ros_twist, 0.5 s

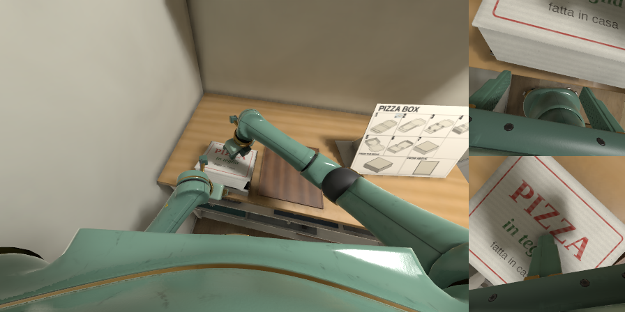R 450 30 974, 5 27 -96, 66 -73 -17, 0. L 313 99 959, 37 -6 -93, -20 -98 -1, 100. Base. Camera 97 4 1513, 55 3 -83, 5 -100 0

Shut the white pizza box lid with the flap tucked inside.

right_twist: {linear: {x: -0.001, y: 0.000, z: -0.004}, angular: {x: 0.00, y: 0.00, z: 0.00}}
right_gripper: {position: 0.000}
left_twist: {linear: {x: 0.017, y: -0.007, z: 0.013}, angular: {x: 0.00, y: 0.00, z: 0.00}}
left_gripper: {position: 0.100}
cmd_vel: {linear: {x: 0.000, y: 0.000}, angular: {z: 0.000}}
